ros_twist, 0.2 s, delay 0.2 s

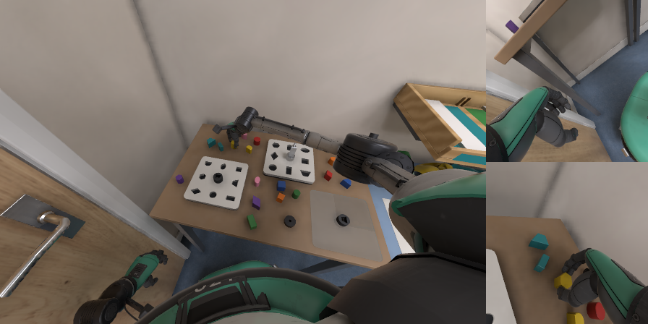R 625 -142 831, 0 0 -100, 100 10 0, 30, tips 15 25 124, 24 70 125, 6 70 125, -10 40 66, -21 39 60. L 245 238 644, 0 1 -100, -88 47 1, 40, tips 15 -19 125, 21 -74 125, 4 -74 125, -12 -75 122, -27 -77 109. Base. Camera 105 -22 1352, 60 -19 -78, -28 -96 2

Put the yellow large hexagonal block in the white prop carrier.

right_twist: {linear: {x: -0.001, y: -0.005, z: 0.013}, angular: {x: 0.00, y: 0.00, z: 0.00}}
right_gripper: {position: 0.012}
right_thumb: {thumb_x: 0.006, thumb_y: 0.101, thumb_z: -0.031}
right_index: {index_x: -0.006, index_y: -0.023, index_z: -0.012}
right_middle: {middle_x: -0.002, middle_y: -0.030, middle_z: -0.016}
right_ring: {ring_x: 0.000, ring_y: 0.001, ring_z: -0.010}
right_little: {little_x: -0.002, little_y: -0.001, little_z: -0.009}
left_twist: {linear: {x: 0.000, y: 0.000, z: 0.000}, angular: {x: 0.00, y: 0.00, z: 0.00}}
left_gripper: {position: 0.040}
left_thumb: {thumb_x: 0.000, thumb_y: 0.000, thumb_z: 0.000}
left_index: {index_x: 0.000, index_y: 0.000, index_z: 0.000}
left_middle: {middle_x: 0.000, middle_y: 0.000, middle_z: 0.000}
left_ring: {ring_x: 0.000, ring_y: 0.000, ring_z: 0.000}
left_little: {little_x: 0.000, little_y: 0.000, little_z: 0.000}
cmd_vel: {linear: {x: 0.000, y: 0.000}, angular: {z: 0.00}}
